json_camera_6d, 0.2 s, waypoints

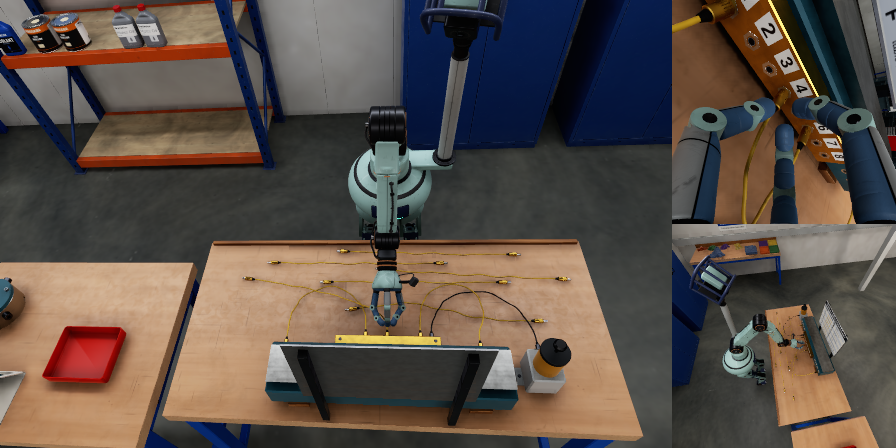R 152 288 1328, -1 98 -19, -92 -8 -39, 19, tips 0 -18 146, 15 9 147, -15 9 146. Base. Camera 1310, -10 -62 -78
{"arm": {"position": [0.152, 0.288, 1.328], "rotation": [0.395, -0.167, -0.903, -0.918, -0.085, -0.386], "gripper": 0.019, "thumb": [0.000, -0.018, 0.146], "index": [0.015, 0.009, 0.147], "middle": [-0.015, 0.009, 0.146]}, "base": [0.000, 0.000, 0.000]}

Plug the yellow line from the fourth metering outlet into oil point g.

{"arm": {"position": [0.137, 0.272, 1.325], "rotation": [0.386, -0.145, -0.911, -0.921, -0.103, -0.375], "gripper": 0.019, "thumb": [0.000, -0.017, 0.147], "index": [0.015, 0.008, 0.147], "middle": [-0.015, 0.008, 0.146]}, "base": [0.000, 0.000, 0.000]}
